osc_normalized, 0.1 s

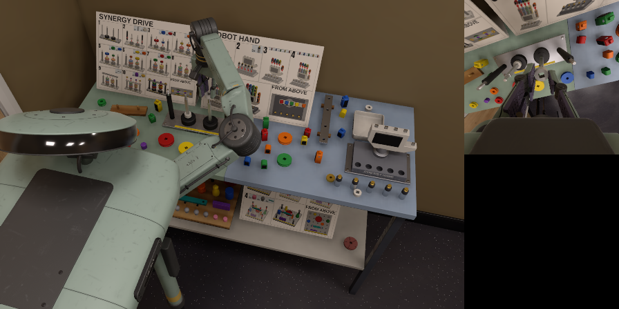R 722 -81 184, 1 0 -100, -28 -96 0, 24. Base. Camera -271 -419 1175, 60 15 -79, 25 -97 0

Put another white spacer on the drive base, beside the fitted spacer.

[0.005, -0.004, -0.031, 0.000, 0.000, 0.000, 1.00, 0.000, 0.000, 0.000]
